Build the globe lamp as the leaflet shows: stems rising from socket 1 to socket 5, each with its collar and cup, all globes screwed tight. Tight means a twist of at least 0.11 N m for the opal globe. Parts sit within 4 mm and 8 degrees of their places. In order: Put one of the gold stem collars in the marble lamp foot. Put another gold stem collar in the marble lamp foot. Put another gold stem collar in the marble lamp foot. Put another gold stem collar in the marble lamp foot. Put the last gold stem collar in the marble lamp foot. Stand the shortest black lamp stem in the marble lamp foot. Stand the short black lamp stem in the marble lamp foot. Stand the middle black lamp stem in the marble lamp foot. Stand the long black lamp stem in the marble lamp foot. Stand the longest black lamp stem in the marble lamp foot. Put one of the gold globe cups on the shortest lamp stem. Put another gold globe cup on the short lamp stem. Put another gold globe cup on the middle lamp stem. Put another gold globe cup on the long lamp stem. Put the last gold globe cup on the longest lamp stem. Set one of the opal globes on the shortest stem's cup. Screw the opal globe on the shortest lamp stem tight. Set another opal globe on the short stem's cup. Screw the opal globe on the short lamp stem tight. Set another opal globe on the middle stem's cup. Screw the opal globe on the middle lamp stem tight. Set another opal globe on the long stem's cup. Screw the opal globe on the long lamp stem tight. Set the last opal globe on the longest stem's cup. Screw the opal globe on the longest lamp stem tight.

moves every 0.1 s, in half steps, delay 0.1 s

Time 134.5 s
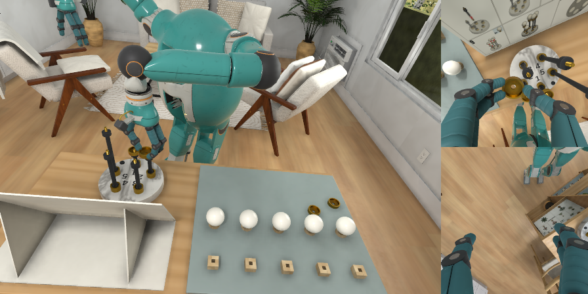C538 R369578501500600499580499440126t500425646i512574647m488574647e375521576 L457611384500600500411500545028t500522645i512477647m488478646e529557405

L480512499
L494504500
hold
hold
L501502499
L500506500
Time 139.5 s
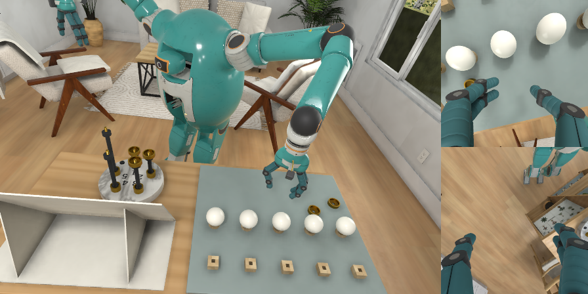C538 R369578501500600499580499440126t500425646i512574647m488574647e375521576 L562636381500600499406500535052t500535645i512466647m488466646e589545442

L606536496
L591542494501496499500
L564540495
L538534497
L517520501
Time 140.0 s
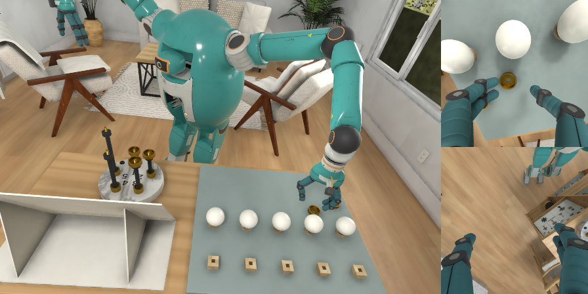C538 R369578501500600499580499440126t500425646i512574647m488574647e375521576 L588646380500600500405500532052t500535645i512466647m488466646e589546442

hold
hold
L500500500
L500504500
L499514499
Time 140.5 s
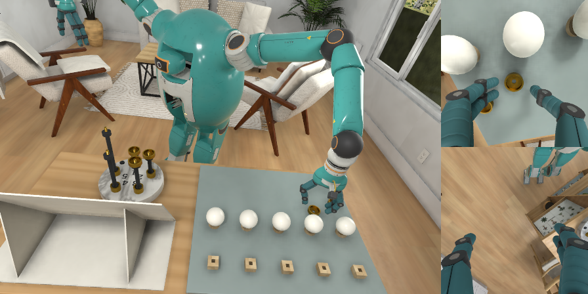C538 R369578501500600499580499440126t500425646i512574647m488574647e375521576 L590649380500600500405500532052t500535645i512466647m488466646e589547441

L497524497
L497526497
L499520499
L501512499
hold
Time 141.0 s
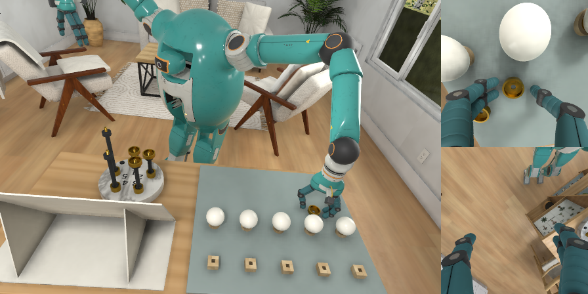C538 R369578501500600499580499440126t500425646i512574647m488574647e375521576 L589654379500600500405500532052t500535645i512466647m488466646e588550438

Li500499500
hold
Lt500496500i500504500m500504500
Lt500488500i500511500m500512500
L499502501499502501500
Lt500488500i500512500m500511500
L501502501500498500500t500496499i500503500m500502500
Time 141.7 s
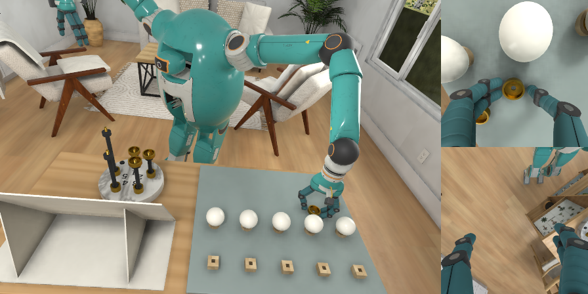C538 R369578501500600499580499440126t500425646i512574647m488574647e375521576 L590654379500600500405500532041t500529646i512472646m488472646e588550438

Lt500489496i500507498m500508498
Lt500481492i500512495m500514495
Lt500480492i500514495m500516495
L500498500t500482494i500513496m500515496
L496478501t500487496i500509498m500512497
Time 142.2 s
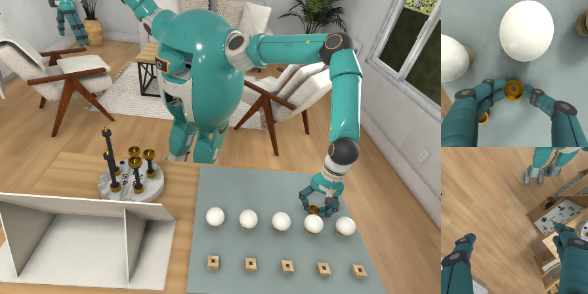C538 R369578501500600499580499440126t500425646i512574647m488574647e375521576 L590654379500600499405500531028t500522644i512479646m488477646e588550438

L487454501500498500500
L459442500500496500500
L428442502501494501500
L405446504501490501500
L394454504500488500500
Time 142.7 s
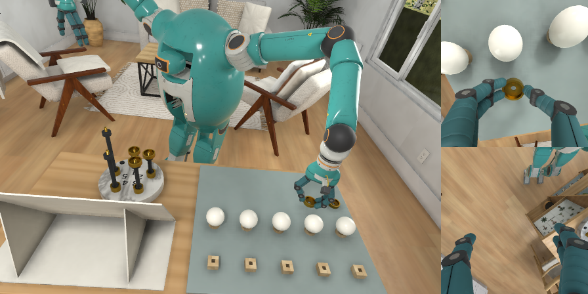C538 R369578501500600499580499440126t500425646i512574647m488574647e375521576 L580643380500600499404500529028t500522645i512479646m488477646e589545443

L385460504500490500500
L380464503503490500500
L382466504503490500500
L382466504500490500500
L384468505500490500500
